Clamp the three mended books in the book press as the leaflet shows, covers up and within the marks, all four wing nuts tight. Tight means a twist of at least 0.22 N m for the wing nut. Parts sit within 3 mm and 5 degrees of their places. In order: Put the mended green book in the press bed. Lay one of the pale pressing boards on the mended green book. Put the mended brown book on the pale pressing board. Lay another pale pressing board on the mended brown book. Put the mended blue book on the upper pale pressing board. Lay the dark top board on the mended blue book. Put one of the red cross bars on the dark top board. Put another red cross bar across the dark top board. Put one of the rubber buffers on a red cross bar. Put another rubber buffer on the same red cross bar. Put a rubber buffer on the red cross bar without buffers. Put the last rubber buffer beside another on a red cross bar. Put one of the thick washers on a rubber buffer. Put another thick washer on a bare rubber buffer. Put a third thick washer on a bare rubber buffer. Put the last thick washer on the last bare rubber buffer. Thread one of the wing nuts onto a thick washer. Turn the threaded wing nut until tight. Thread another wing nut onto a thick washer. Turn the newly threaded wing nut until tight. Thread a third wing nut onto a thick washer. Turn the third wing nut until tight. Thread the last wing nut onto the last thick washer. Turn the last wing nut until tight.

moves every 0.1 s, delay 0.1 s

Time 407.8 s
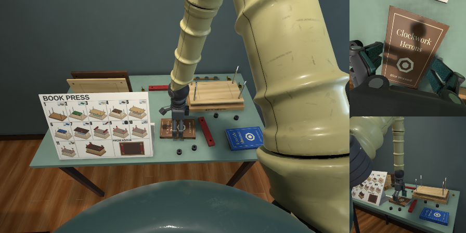C552 R503673374500600494503506600111e525499355 E486552

R499500501500499500495
R499500501
R499501501500500500503
R499502500
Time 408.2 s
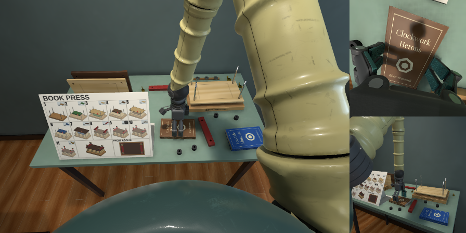C552 R503673374500600494502506600106e525499355 E486552

R500504499
R500505499
R500505500
R501505500
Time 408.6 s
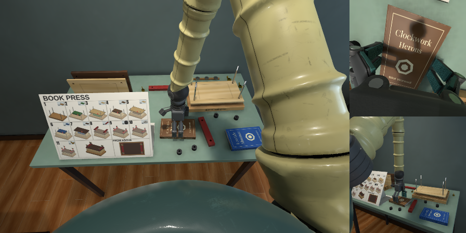C552 R503675374500600494502506600112e524501356 E486552

R501503499
R500501497
hold
R500500498
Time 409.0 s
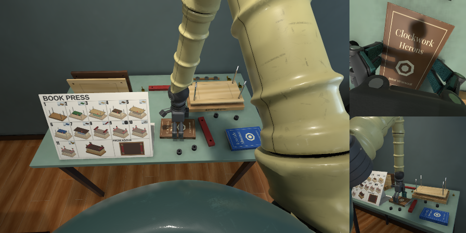C552 R503676373500600494502506600112e523502357 E486552

R500500499
hold
hold
R500503499
R500505499
